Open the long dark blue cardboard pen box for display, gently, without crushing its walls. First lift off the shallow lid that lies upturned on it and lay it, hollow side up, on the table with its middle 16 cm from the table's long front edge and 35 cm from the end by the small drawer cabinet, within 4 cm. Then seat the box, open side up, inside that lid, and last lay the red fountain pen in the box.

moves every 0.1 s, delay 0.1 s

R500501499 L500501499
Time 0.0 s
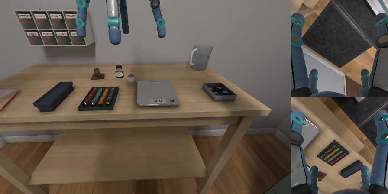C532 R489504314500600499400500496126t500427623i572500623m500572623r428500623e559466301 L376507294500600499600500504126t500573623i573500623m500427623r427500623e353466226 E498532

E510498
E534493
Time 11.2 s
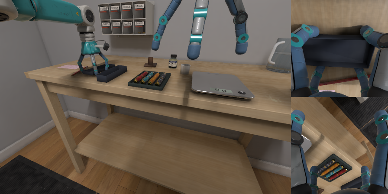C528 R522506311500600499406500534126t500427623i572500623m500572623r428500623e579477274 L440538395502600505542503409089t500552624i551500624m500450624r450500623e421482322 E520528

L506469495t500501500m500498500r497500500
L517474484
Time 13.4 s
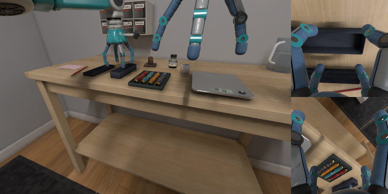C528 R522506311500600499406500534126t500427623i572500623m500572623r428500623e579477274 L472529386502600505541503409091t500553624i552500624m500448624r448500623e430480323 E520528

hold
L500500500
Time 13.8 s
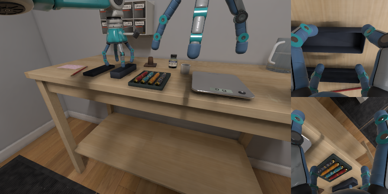C528 R522506311500600499406500534126t500427623i572500623m500572623r428500623e579477274 L472528386502600505541504409091t500553624i552500624m500448624r448500623e431479323 E520528

hold
L499513499
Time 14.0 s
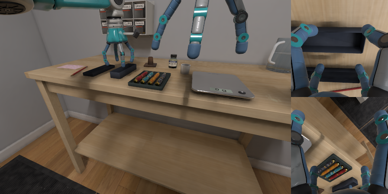C528 R522506311500600499406500534126t500427623i572500623m500572623r428500623e579477274 L472528386502600505541504409091t500553624i552500624m500448624r448500623e431480323 E520528

L498523499
L498524500
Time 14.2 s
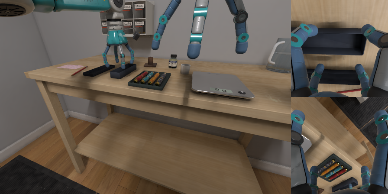C528 R522506311500600499406500534126t500427623i572500623m500572623r428500623e579477274 L472533386502600505541503409091t500553624i552500624m500448624r448500623e430482323 E520528

L499519500
L501512499
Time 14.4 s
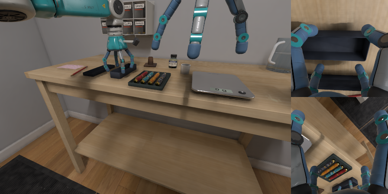C528 R522506311500600499406500534126t500427623i572500623m500572623r428500623e579477274 L472537386502600505541503409091t500553624i552500624m500448624r448500623e431484323 E520528

hold
hold
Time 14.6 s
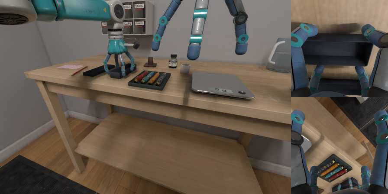C528 R522506311500600499406500534126t500427623i572500623m500572623r428500623e579477274 L472538386502600505541503409091t500553624i552500624m500448624r448500623e431484323 E520528

L499501499
Lt500495499i497500499m500503499r505500500
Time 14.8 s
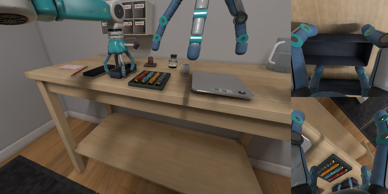C528 R522506311500600499406500534126t500427623i572500623m500572623r428500623e579477274 L472538386502600505541503409091t500553624i552500624m500448624r448500623e431484323 E520528

Lt500494499i496500499m500504499
Li496500500m500504500r506500501
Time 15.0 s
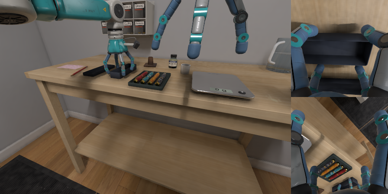C528 R522506311500600499406500534126t500427623i572500623m500572623r428500623e579477274 L472538386502600505541503409085t500549623i550500623m500450623r450500623e431484323 E520528

Li495500500m500505500r505500500
Li495500500m500505500r505500500
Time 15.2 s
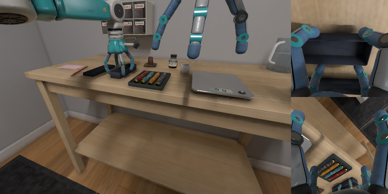C528 R522506311500600499406500534126t500427623i572500623m500572623r428500623e579477274 L472538386502600505541503409078t500547623i545500623m500455623r456500623e431484323 E520528

Lt500498501i495500500m500505500r505500500
Lt500495500i495500500m500505500r505500500
Li495500500m500505500r505500500
Lt500495500i500500501m500505500r505500500
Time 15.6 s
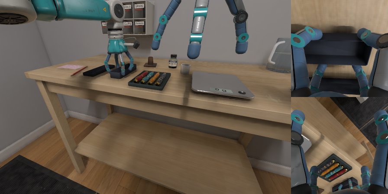C528 R522506311500600499406500534126t500427623i572500623m500572623r428500623e579477274 L472538386502600505541503409073t500544623i544500623m500457623r458500623e431484323 E520528

Lt500498500i496500500
Lt500497500i494500499m500505499r505500499
Li493500499
hold
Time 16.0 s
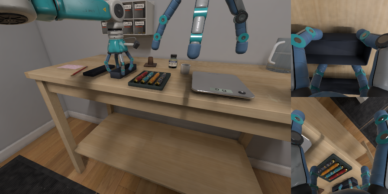C528 R522506311500600499406500534126t500427623i572500623m500572623r428500623e579477274 L472538386502600505541503409072t500543623i543500623m500458623r459500623e431484323 E520528

Lm500504500
hold
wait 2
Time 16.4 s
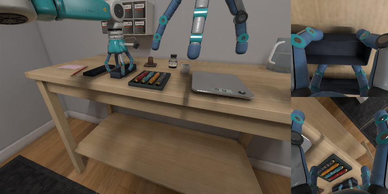C528 R522506311500600499406500534126t500427623i572500623m500572623r428500623e579477274 L472538386502600505541503409072t500543623i543500623m500458623r459500623e431484323 E520528

hold
L499503499
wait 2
L500494499
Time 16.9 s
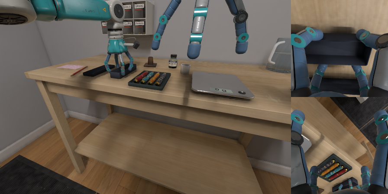C528 R522506311500600499406500534126t500427623i572500623m500572623r428500623e579477274 L472538386502600505541503409072t500543623i543500623m500458623r459500623e431484323 E520528

L498485500
L489478503501499501500
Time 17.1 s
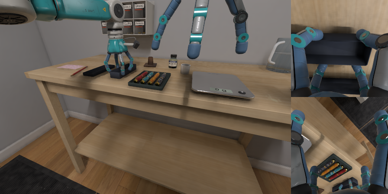C528 R522506311500600499406500534126t500427623i572500623m500572623r428500623e579477274 L472535386502600505541503409072t500543623i543500623m500458623r459500623e430482323 E520528

L478475506503499502500
L463482510504500504500
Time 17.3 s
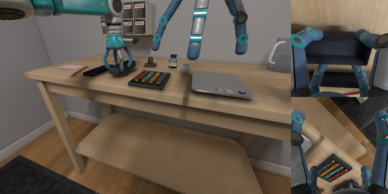C528 R522506311500600499406500534126t500427623i572500623m500572623r428500623e579477274 L469531387501600506542505409072t500543623i543500623m500458623r459500623e427480323 E520528

L453494513504500505500
L449501515504500505500
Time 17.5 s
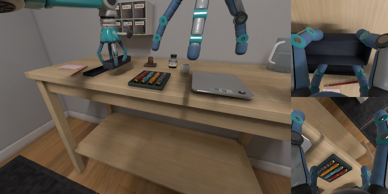C528 R522506311500600499406500534126t500427623i572500623m500572623r428500623e579477274 L460527390497600509541509409072t500543623i543500623m500458623r459500623e422478323 E520528

L452503514504500505500
L464509509504499505500
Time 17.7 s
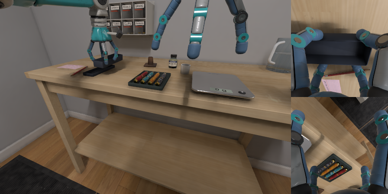C528 R522506311500600499406500534126t500427623i572500623m500572623r428500623e579477274 L449527393494599512541513410072t500543623i543500623m500458623r459500623e418478322 E520528

L478513506504499504500
L490510503
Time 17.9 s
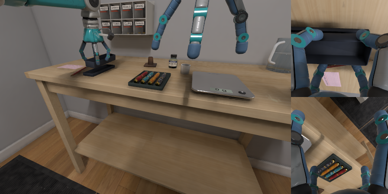C528 R522506311500600499406500534126t500427623i572500623m500572623r428500623e579477274 L442529395490598514541517410072t500543623i543500623m500458623r459500623e416479322 E520528

L496505500
hold
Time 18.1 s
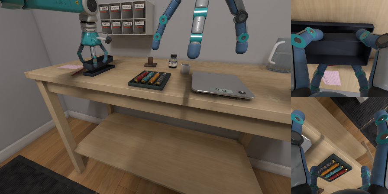C528 R522506311500600499406500534126t500427623i572500623m500572623r428500623e579477274 L440531396489598515541519411072t500543623i543500623m500458623r459500623e415479321 E520528

hold
L500507499
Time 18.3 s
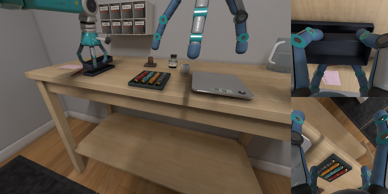C528 R522506311500600499406500534126t500427623i572500623m500572623r428500623e579477274 L440531396489598515541519411072t500543623i543500623m500458623r459500623e415479321 E520528

L500511498
L500510496
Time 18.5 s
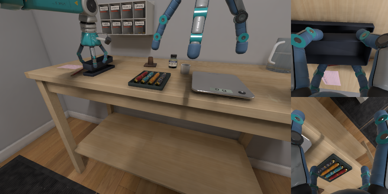C528 R522506311500600499406500534126t500427623i572500623m500572623r428500623e579477274 L440533395489598515541518411072t500543623i543500623m500458623r459500623e415480321 E520528

L499506495
L498504496499500501500
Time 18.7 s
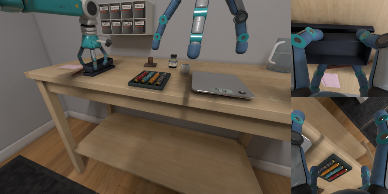C528 R522506311500600499406500534126t500427623i572500623m500572623r428500623e579477274 L440534394489598515541519411072t500543623i543500623m500458623r459500623e414480321 E520528

L499504497498500501500
L501504497497501501500
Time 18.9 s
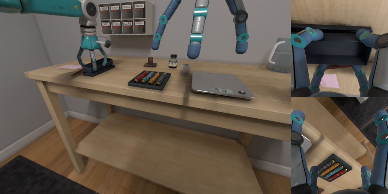C528 R522506311500600499406500534126t500427623i572500623m500572623r428500623e579477274 L440534394488598514541518410072t500543623i543500623m500458623r459500623e414481321 E520528

L501504497496501501500
L503503498497500501500
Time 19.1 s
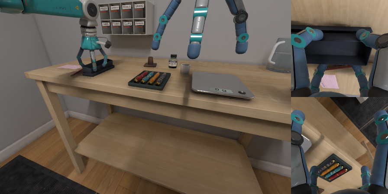C528 R522506311500600499406500534126t500427623i572500623m500572623r428500623e579477274 L440535394488599512540516410072t500543623i543500623m500458623r459500623e416480321 E520528

L504503498
L503502498500500498500
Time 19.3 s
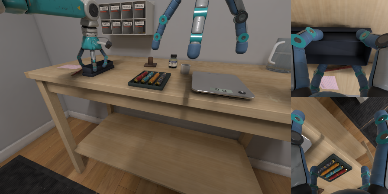C528 R522506311500600499406500534126t500427623i572500623m500572623r428500623e579477274 L441535393487599510540514409072t500543623i543500623m500458623r459500623e418480322 E520528

L501503499499500496500
L500504499498500494500
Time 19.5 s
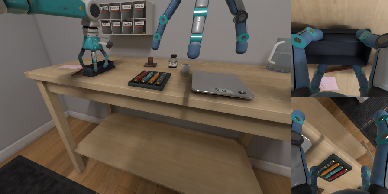C528 R522506311500600499406500534126t500427623i572500623m500572623r428500623e579477274 L441535393489599510540513409072t500543623i543500623m500458623r459500623e417481322 E520528

L500506500498500493500
L497507500498500493500
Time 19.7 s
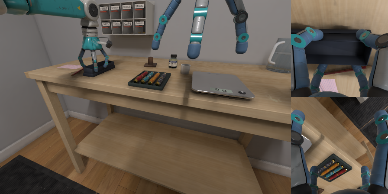C528 R522506311500600499406500534126t500427623i572500623m500572623r428500623e579477274 L441536393494599508541510409072t500543623i543500623m500458623r459500623e417481322 E520528

L497507500497500493500
L498505500
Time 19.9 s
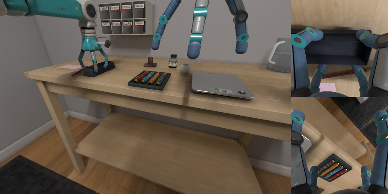C528 R522506311500600499406500534126t500427623i572500623m500572623r428500623e579477274 L441537393499600506541506409072t500543623i543500623m500458623r459500623e418482322 E520528

hold
L500504499500500500500
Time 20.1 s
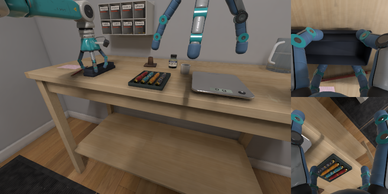C528 R522506311500600499406500534126t500427623i572500623m500572623r428500623e579477274 L441537393502600505542504409071t500543623i542500623m500458623r459500623e418482322 E520528

hold
Lt500498500i496500500m500503500r503500500
Lt500499500i499500500m500501500r501500500
L500503499t500501500i501500500m500499500r499500500
L500502499t500502500i502500500m500498500r498500500
L500501499t500504500i503500500m500496500r497500500
L500497499t500505500i505500500m500495500r495500500
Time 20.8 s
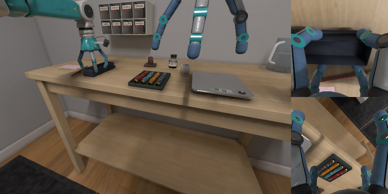C528 R522506311500600499406500534126t500427623i572500623m500572623r428500623e579477274 L441537393502600505542504409075t500545623i544500623m500456623r457500623e418482322 E520528

L499491499t500505500i506500500m500493500r493500500
L499485499t500503500i504500500m500496500r495500500
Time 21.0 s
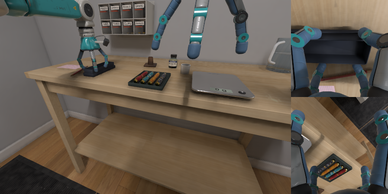C528 R522506311500600499406500534126t500427623i572500623m500572623r428500623e579477274 L441535393501600505541504409082t500548623i547500623m500453623r454500623e417481322 E520528

L500483499t500501500
L500489499
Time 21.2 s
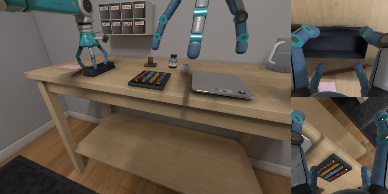C528 R522506311500600499406500534126t500427623i572500623m500572623r428500623e579477274 L441530393501600505542504409085t500549623i549500623m500451623r451500623e417479322 E520528

hold
hold
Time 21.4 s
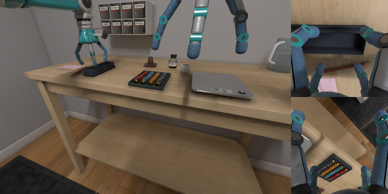C528 R522506311500600499406500534126t500427623i572500623m500572623r428500623e579477274 L441529393501600505542504409085t500549623i549500623m500451623r451500623e417478322 E520528

L502489499t500495500i496500500m500504500r504500500
L507477496t500487500i488500500m500512500r512500500
